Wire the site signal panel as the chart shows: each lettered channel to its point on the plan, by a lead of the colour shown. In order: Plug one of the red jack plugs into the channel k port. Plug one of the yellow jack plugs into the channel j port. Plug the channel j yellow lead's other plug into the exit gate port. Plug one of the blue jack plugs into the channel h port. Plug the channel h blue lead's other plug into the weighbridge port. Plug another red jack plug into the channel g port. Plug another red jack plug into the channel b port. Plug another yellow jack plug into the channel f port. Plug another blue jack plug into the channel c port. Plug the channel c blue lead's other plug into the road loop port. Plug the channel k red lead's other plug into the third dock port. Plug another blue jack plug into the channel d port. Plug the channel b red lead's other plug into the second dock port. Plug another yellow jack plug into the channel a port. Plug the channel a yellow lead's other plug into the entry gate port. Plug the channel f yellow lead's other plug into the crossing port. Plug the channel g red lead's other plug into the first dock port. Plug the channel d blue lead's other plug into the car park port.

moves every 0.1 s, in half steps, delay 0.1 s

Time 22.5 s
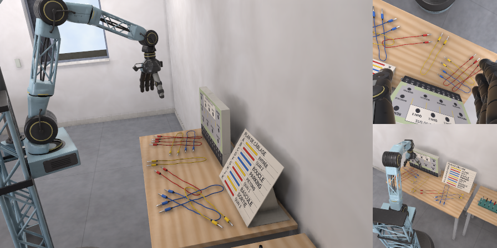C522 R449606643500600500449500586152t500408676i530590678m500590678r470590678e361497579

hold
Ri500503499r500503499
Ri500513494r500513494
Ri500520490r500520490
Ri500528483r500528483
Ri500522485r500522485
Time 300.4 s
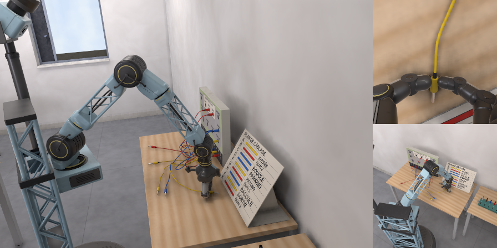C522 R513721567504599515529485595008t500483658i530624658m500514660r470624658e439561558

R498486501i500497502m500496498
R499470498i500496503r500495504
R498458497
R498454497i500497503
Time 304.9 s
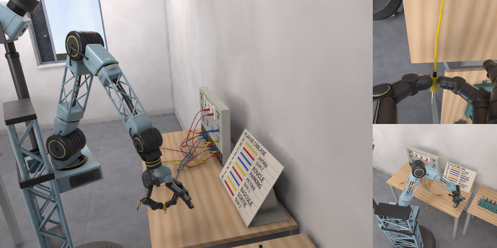C522 R467681489514599491598488515006t500484658i530596675m500513661r470597676e398532553

hold
hold
hold
hold
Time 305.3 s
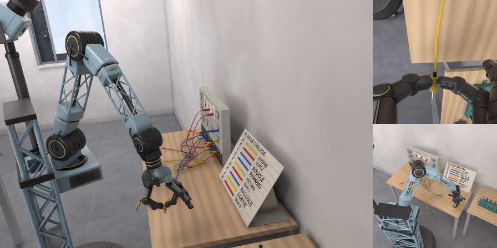C522 R467681489514599491598488515006t500484658i530596676m500513661r470596676e398532553

hold
hold
hold
hold
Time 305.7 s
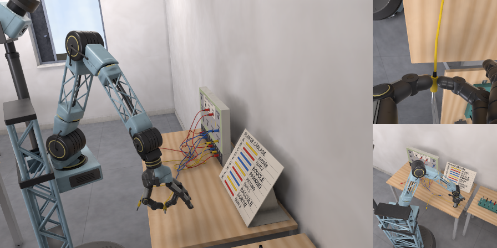C522 R467681489514599491598488515006t500484658i530596676m500513661r470596676e398532553

hold
hold
hold
hold
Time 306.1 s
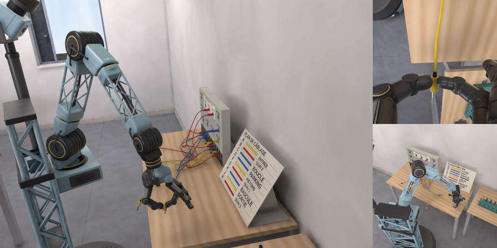C522 R467681489514599491598488515006t500484658i530596676m500513661r470596676e398532553

hold
hold
hold
hold
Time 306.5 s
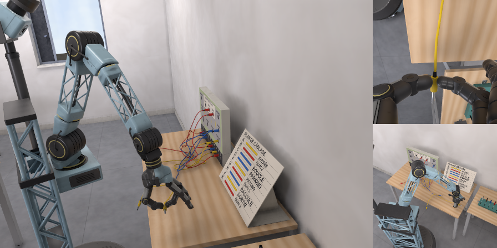C522 R467681489514599491598488515006t500484658i530596676m500513661r470596676e398532553

hold
R507492492501498502500
R518486484
R532476470500496500500
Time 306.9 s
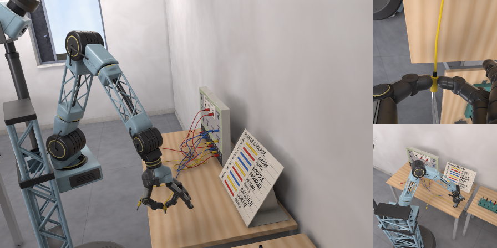C522 R468680489513599491598488515006t500484658i530596676m500513661r470596676e398532553

R544470458500494500500
R549462452500492500500
R549458452500490500500
R545448454500490500500
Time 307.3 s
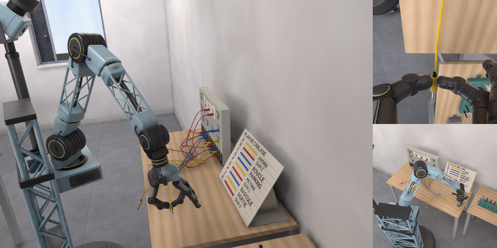C522 R476675481513599492598489519006t500484658i530596676m500513661r470596676e401534550

R542442457500490500500
R545438457499488498500
R546436459497488500500
R542436459497488500500
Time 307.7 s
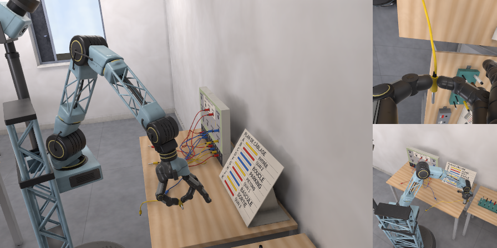C522 R485663472514599493596489527006t500484658i530596676m500513661r470596676e404536546

R540444464498490501500
R533458471498492501500
R524470479
R513484490499498498500
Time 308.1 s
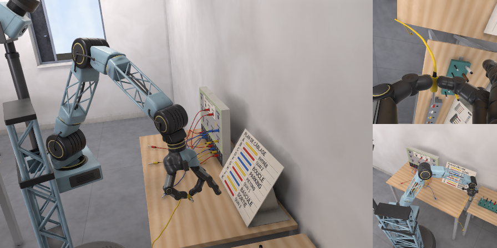C522 R493652464513599493594490534006t500484658i530596676m500513661r470596676e406539543

hold
R500500500
hold
hold
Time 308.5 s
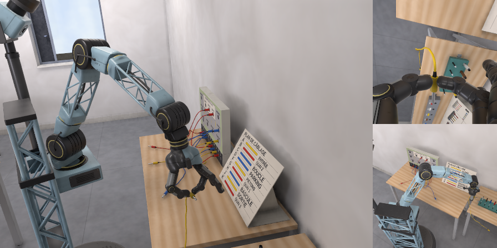C522 R494650463514599492593490535006t500484658i530596676m500513661r470596676e407539542

hold
hold
hold
hold
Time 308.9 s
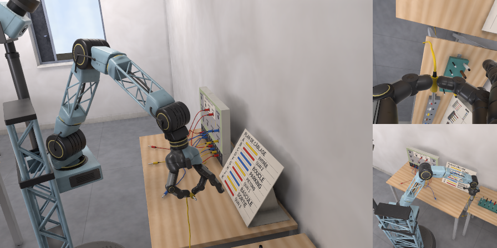C522 R494650462514599492593489535006t500484658i530596676m500513661r470596676e407539542

hold
hold
hold
hold
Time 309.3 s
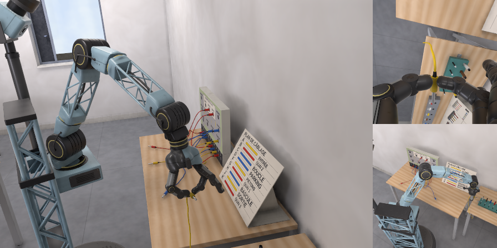C522 R494650462514599492593489535006t500484658i530596676m500513661r470596676e407539542

hold
hold
hold
hold
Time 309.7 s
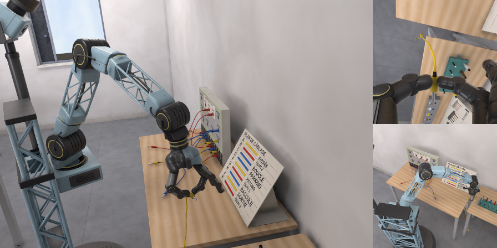C522 R494650462514599492593489535006t500484658i530596676m500513661r470596676e407539542

hold
hold
hold
hold
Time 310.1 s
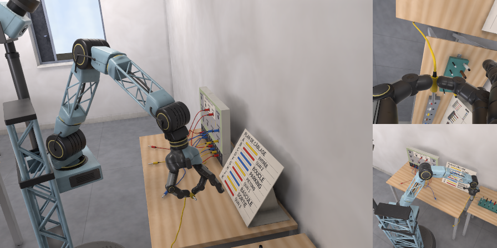C522 R494650462514599492593489535006t500484658i530596676m500513661r470596676e407539542

hold
hold
hold
hold
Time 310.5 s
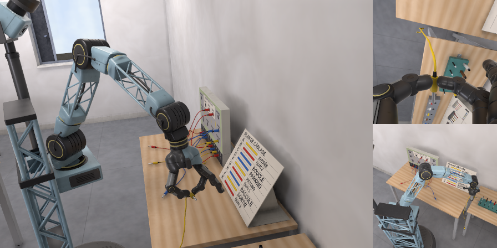C522 R494650462514599492593489535006t500484658i530596676m500513661r470596676e407539542

hold
hold
hold
hold
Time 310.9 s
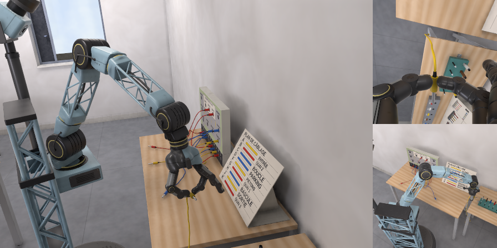C522 R494650462514599492593489535006t500484658i530596676m500513661r470596676e407539542

hold
hold
hold
hold
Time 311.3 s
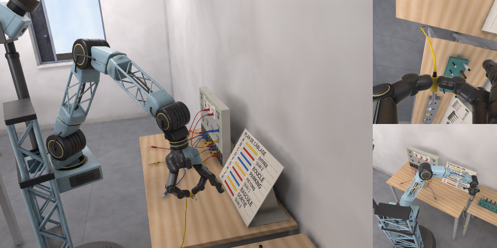C522 R494650462514599492593489535006t500484658i530596676m500513661r470596676e407539542

hold
hold
hold
hold
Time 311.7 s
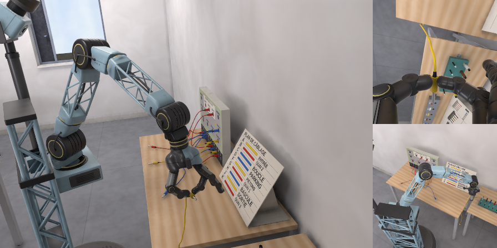C522 R494650462514599492593489535006t500484658i530596676m500513661r470596676e407539542

hold
hold
hold
hold
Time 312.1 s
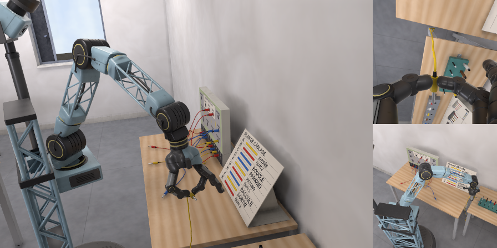C522 R494650462514599492593489535006t500484658i530596676m500513661r470596676e407539542

hold
hold
hold
hold
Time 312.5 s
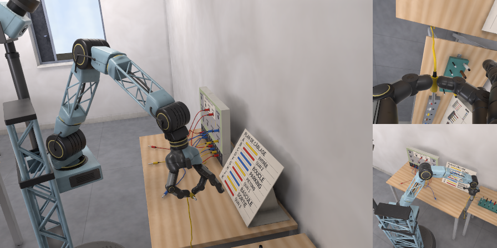C522 R494650462514599492593489535006t500484658i530596676m500513661r470596676e407539542

hold
hold
hold
hold
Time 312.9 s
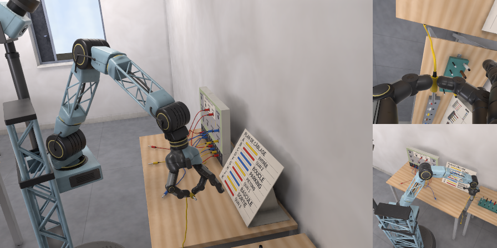C522 R494650462514599492593489535006t500484658i530596676m500513661r470596676e407539542

hold
hold
hold
hold
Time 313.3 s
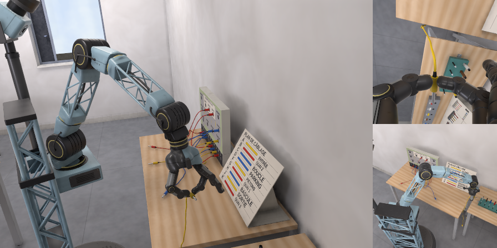C522 R494650462514599492593489535006t500484658i530596676m500513661r470596676e407539542

hold
hold
hold
hold
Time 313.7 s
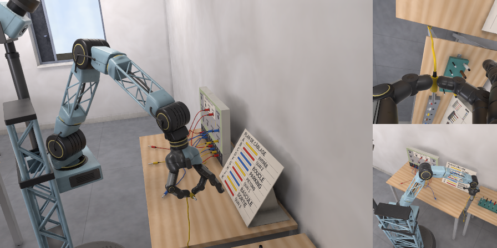C522 R494650462514599492593489535006t500484658i530596676m500513661r470596676e407539542

hold
hold
hold
hold
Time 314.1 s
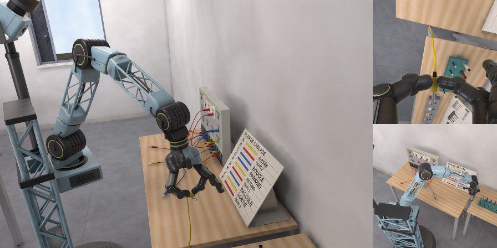C522 R494650462514599492593489535006t500484658i530596676m500513661r470596676e407539542

hold
hold
hold
hold
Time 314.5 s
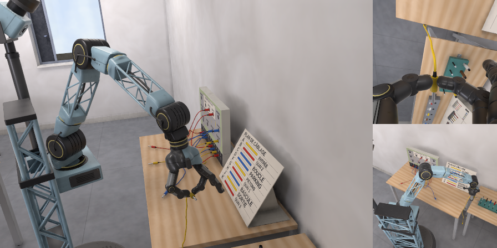C522 R494650462514599492593489535006t500484658i530596676m500513661r470596676e407539542

hold
hold
hold
hold
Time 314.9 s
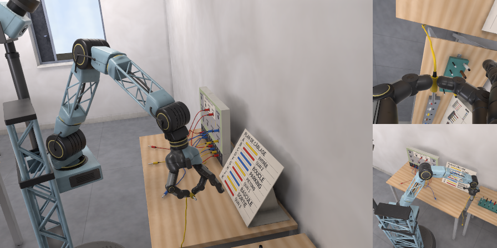C522 R494650462514599492593489535006t500484658i530596676m500513661r470596676e407539542

hold
hold
hold
hold
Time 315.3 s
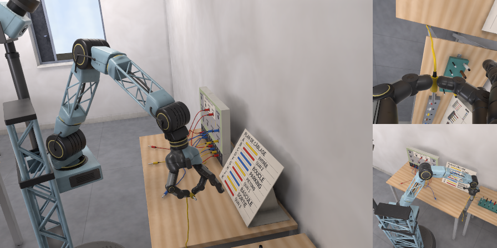C522 R494650462514599492593489535006t500484658i530596676m500513661r470596676e407539542

hold
hold
hold
hold
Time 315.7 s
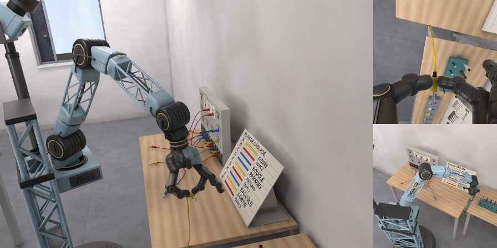C522 R494650462514599492593489535006t500484658i530596676m500513661r470596676e407539542

hold
hold
hold
hold
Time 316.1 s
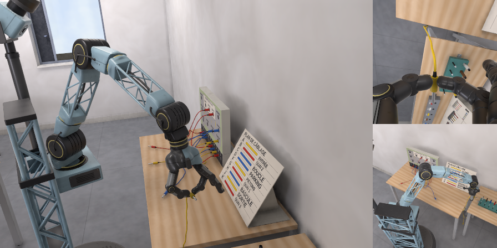C522 R494650462514599492593489535006t500484658i530596676m500513661r470596676e407539542

hold
hold
hold
hold
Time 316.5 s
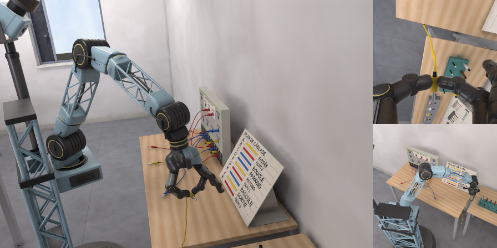C522 R494650462514599492593489535006t500484658i530596676m500513661r470596676e407539542

hold
hold
hold
hold
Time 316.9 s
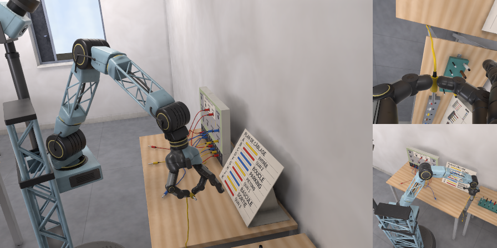C522 R494650462514599492593489535006t500484658i530596676m500513661r470596676e407539542

hold
hold
hold
hold
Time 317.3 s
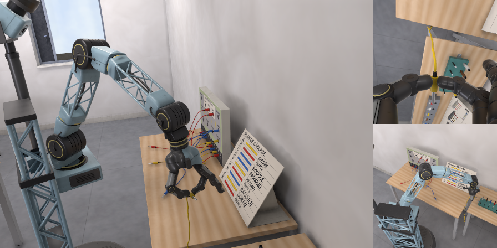C522 R494650462514599492593489535006t500484658i530596676m500513661r470596676e407539542

hold
hold
hold
hold
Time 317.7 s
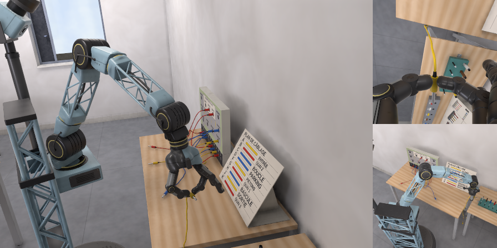C522 R494650462514599492593489535006t500484658i530596676m500513661r470596676e407539542

hold
hold
hold
hold
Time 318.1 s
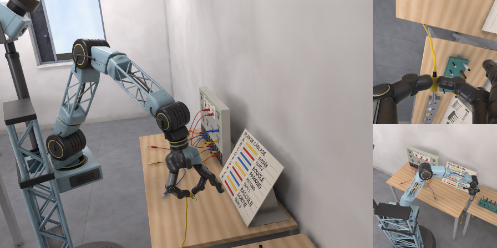C522 R494650462514599492593489535006t500484658i530596676m500513661r470596676e407539542

hold
hold
hold
hold
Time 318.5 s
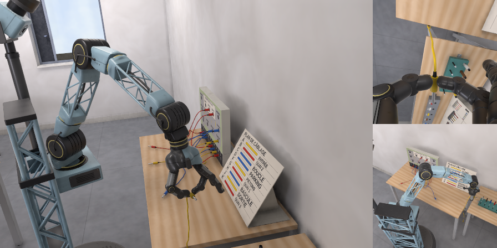C522 R494650462514599492593489535006t500484658i530596676m500513661r470596676e407539542

hold
hold
hold
hold
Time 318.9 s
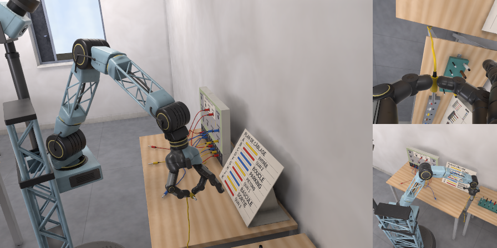C522 R494650462514599492593489535006t500484658i530596676m500513661r470596676e407539542

hold
hold
hold
hold
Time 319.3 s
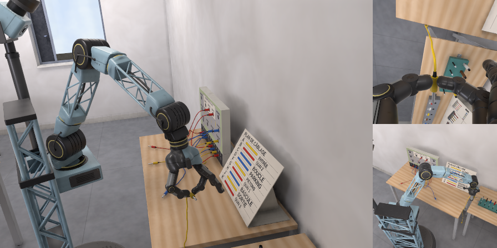C522 R494650462514599492593489535006t500484658i530596676m500513661r470596676e407539542

hold
hold
hold
hold
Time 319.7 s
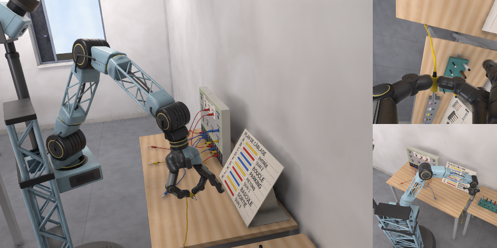C522 R494650462514599492593489535006t500484658i530596676m500513661r470596676e407539542

hold
hold
hold
hold
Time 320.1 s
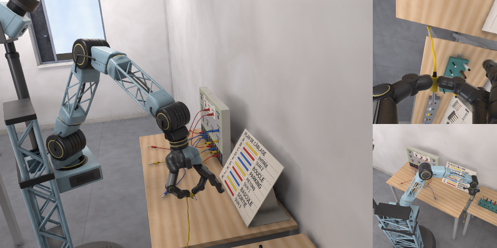C522 R494650462514599492593489535006t500484658i530596676m500513661r470596676e407539542

hold
hold
hold
hold
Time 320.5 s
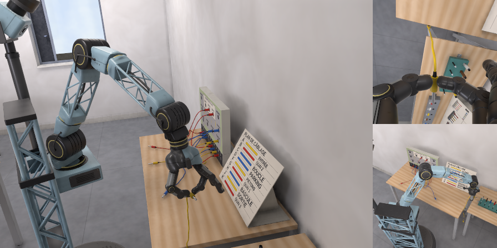C522 R494650462514599492593489535006t500484658i530596676m500513661r470596676e407539542

hold
hold
hold
hold
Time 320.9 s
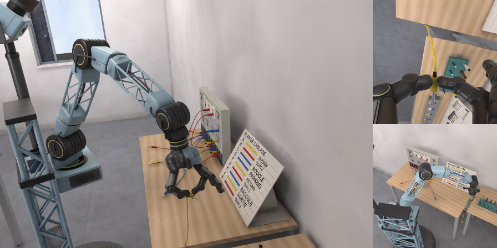C522 R494650462514599492593489535006t500484658i530596676m500513661r470596676e407539542

hold
hold
hold
hold
